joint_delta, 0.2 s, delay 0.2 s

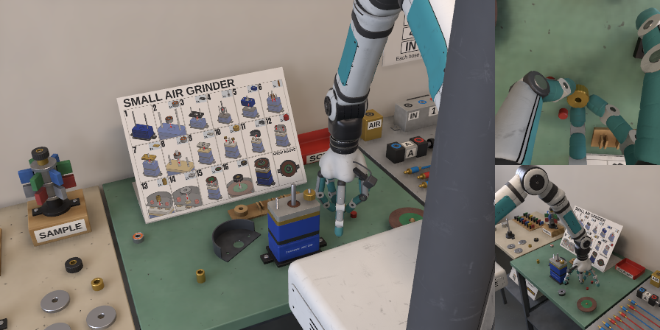R joints 13 51 101 0 29 -51, 572 -113 49, -1 0 -100, 78 63 0, 20, tips 0 -17 146, 89 -29 145, 11 15 146, -10 15 146, -89 -29 145. Torso joints 830. Base. Camera -272 417 775, 80 -29 -53, -37 -93 -5

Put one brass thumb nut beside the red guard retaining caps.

R500544478497473503485t500514492i500500500m493490493r507491494l500500500 B500500500
